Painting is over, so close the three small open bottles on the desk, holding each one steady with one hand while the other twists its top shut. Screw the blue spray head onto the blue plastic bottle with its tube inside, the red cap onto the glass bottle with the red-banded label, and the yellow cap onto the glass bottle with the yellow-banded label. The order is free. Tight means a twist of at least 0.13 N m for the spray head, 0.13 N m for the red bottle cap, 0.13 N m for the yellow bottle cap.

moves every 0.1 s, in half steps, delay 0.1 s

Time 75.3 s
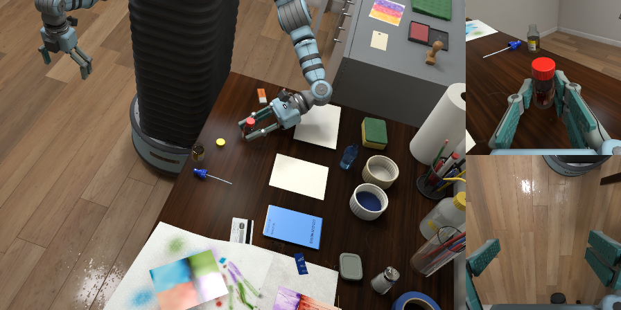C552 R399732503502600499596498471120e419693556 L539731451414541469465498594031e568682521

hold
L500500500
L500492500
L502482500
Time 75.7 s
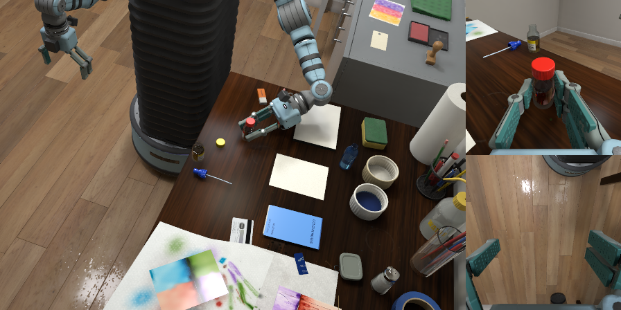C552 R399732503502600499596498471120e419693556 L539731451414541469465497594031e569683521

L502470500
L500460502
L500462504
L498470504
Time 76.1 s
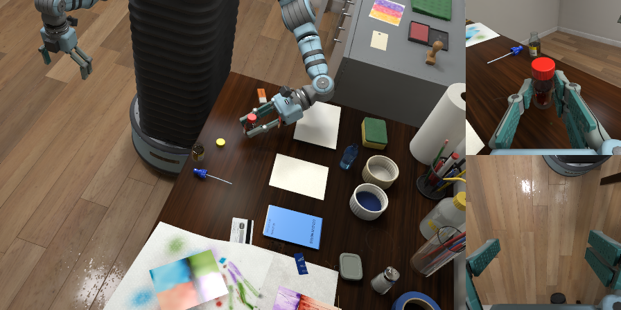C552 R399732502502600499596498471120e419693556 L539725451415542469464498593031e574683526

L498482502
hold
L500498500
hold
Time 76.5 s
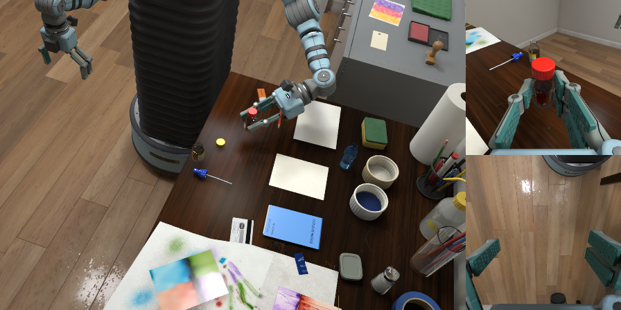C552 R399732502502600499596498471120e419693556 L539722452414541469465497594031e575683527

hold
hold
hold
hold
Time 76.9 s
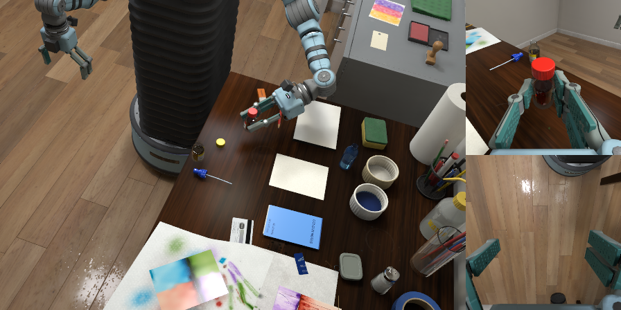C552 R399732502502600499596498471120e419693556 L539722451414541469465497594031e575683527

hold
R503498488496480500460 L476500504498504502500
R508496477490458499460 L447504506498512502500
R515496465486438499460 L417508509498518502500
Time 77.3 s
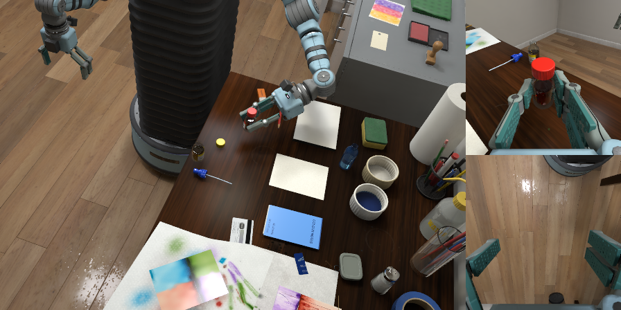C552 R399732500502600497598497481117e420692555 L535722452413540470467498594031e573684527

R519494457484424501460 L395508514498524502500
R520492455484418503460 L384508519496526500500
R521488458484416505469 L382508525496524500500
R523486464486414505500 L381506529496522498500
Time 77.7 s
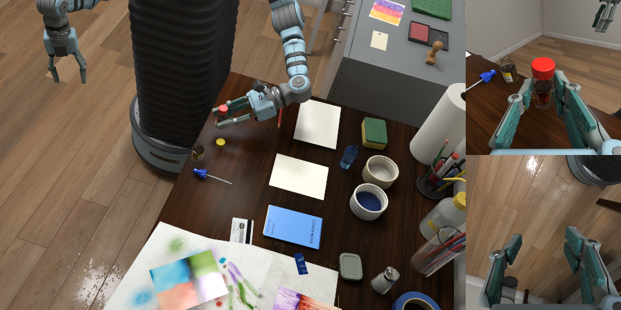C552 R404731490506599488592499538050e422690552 L512724455409539485484500599031e560690524

R524490474488414505500 L383508529494520496500
R528490482490416503500 L389522529494518494500
R531490486492414503500 L391536529495514490500
R529490488492416505500 L397538530497510486500
